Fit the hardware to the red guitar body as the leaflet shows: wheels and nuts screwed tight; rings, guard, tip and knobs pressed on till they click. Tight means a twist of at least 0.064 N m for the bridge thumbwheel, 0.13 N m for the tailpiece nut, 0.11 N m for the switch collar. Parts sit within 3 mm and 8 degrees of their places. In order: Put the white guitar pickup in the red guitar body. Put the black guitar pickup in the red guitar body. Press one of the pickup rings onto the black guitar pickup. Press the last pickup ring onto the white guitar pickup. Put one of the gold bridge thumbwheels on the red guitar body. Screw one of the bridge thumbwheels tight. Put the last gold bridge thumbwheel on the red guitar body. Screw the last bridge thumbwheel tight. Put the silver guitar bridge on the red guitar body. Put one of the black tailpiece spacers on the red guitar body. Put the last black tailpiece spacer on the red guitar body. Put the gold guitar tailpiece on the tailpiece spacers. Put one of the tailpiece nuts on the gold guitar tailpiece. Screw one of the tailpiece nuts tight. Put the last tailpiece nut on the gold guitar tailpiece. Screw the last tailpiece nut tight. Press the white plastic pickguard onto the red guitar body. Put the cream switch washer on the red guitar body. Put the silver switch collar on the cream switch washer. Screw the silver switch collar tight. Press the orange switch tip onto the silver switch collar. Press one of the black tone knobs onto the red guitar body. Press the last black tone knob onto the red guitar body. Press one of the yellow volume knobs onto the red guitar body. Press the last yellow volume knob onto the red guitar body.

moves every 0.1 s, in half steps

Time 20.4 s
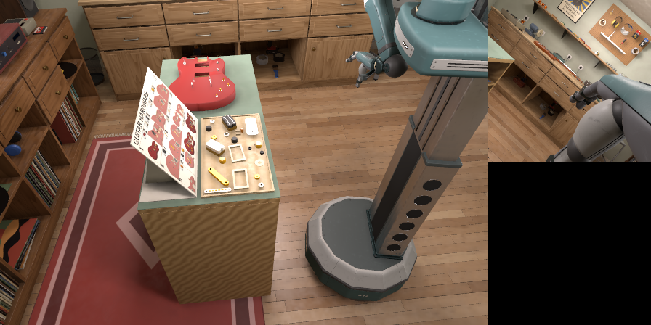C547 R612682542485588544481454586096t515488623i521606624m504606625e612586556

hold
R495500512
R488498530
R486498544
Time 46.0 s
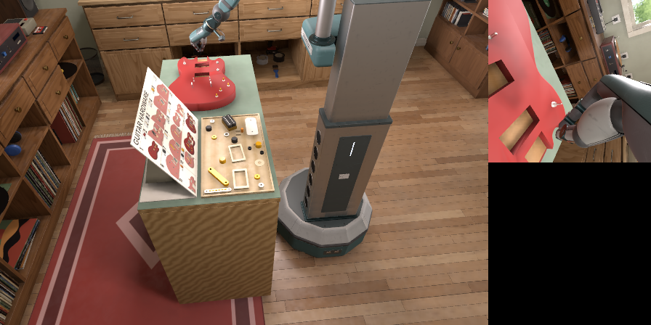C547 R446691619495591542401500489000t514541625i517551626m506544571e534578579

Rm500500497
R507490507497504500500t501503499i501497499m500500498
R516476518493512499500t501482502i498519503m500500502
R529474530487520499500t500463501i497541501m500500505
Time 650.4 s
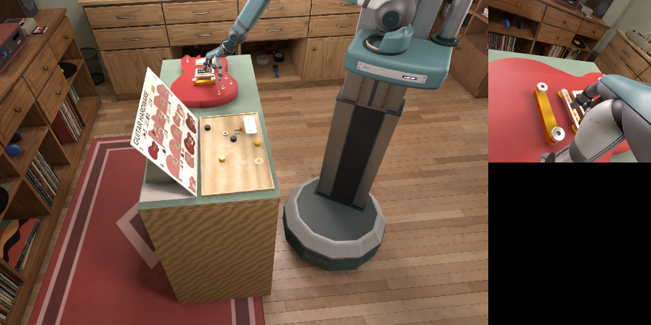C547 R464699575486598486427500569060t519497624i515601624m506544574e544580538

Rt498486499i501509499
Rt497494499
hold
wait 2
R500500497
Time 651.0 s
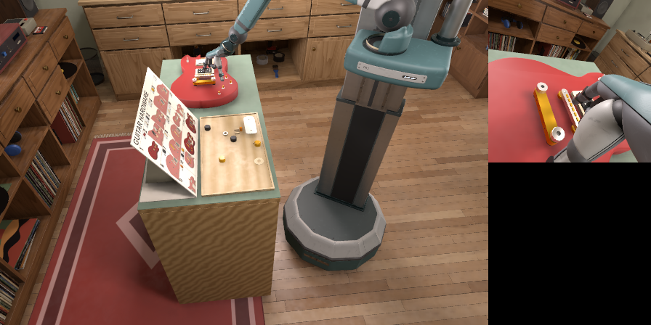C547 R464699575486598486427500569072t516487623i515606624m506544574e544580538

hold
R504494493500498500500t500515502i500484502
R511484480501494499500t500517502i500483502
R522484458504488496500i500485501
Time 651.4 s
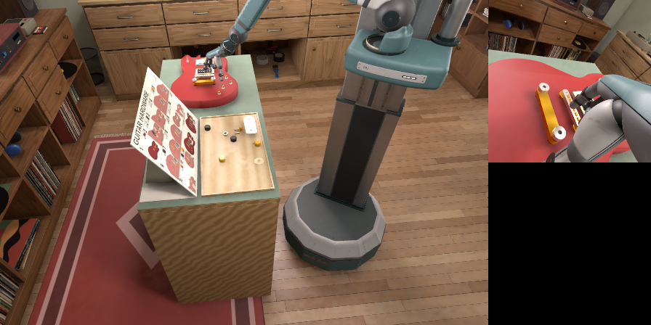C547 R465698574486598486427500568060t516495625i515597626m506544574e544578538

R536492432508480494500t500509500i500496500
R545504416510476493500t499502500i499496500
R549512409510472493500t499503500
R550518407510472493500i500498500
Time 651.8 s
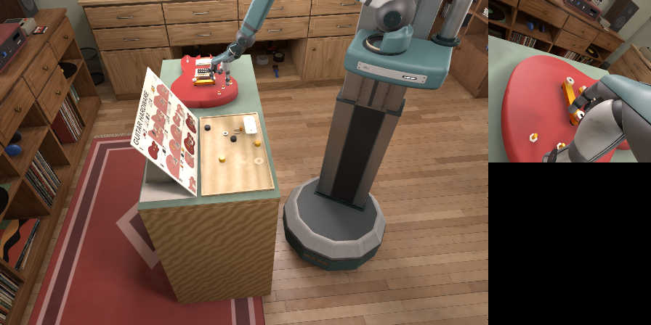C547 R474698558493599491416499555044t515506625i515586626m506544574e545571532

R549520406510470493500t500500499i500499500
R547522405510470493500t500502500
R547520402511468494500i500497500
R549520403510468495500t501508500i501490500m500500498
